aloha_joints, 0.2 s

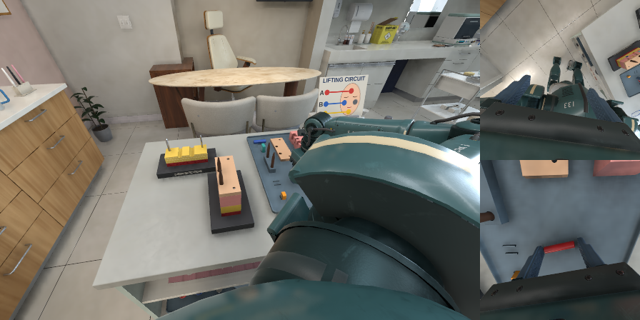R joints 96 118 -113 106 -98 74 20, 201 -582 897, 0 0 -100, -51 -86 0, 66. L joints 152 33 -90 94 -32 116 -105, 257 131 1388, 0 0 -100, 0 -100 0, 110. Torso joints 438. Base. Head -52 40. Camera 82 -67 1376, 47 -60 -64, -79 -62 0
[2.647, 0.581, -1.573, 1.637, -0.555, 2.016, -1.833, 1.00, 1.678, 2.059, -1.976, 1.849, -1.705, 1.288, 0.357, 0.60, 0.438, 0.000, 0.000, 0.000, -0.906, 0.697]

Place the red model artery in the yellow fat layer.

[2.647, 0.581, -1.573, 1.639, -0.555, 2.015, -1.833, 1.00, 1.678, 2.059, -1.977, 1.848, -1.705, 1.287, 0.357, 0.38, 0.438, 0.000, 0.000, 0.000, -0.906, 0.697]
